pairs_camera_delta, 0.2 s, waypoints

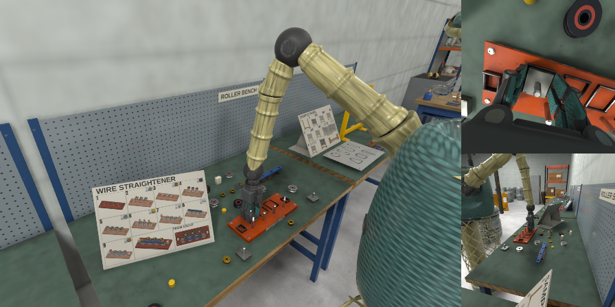R 90 274 1131, -2 89 46, 74 -30 60, 51. Base. Camera 808, 2 -89 -46

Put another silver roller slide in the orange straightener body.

position x=-1 y=-19 z=-16 rotation rx=+0.2 ry=+0.1 rz=+0.0 grip=-1
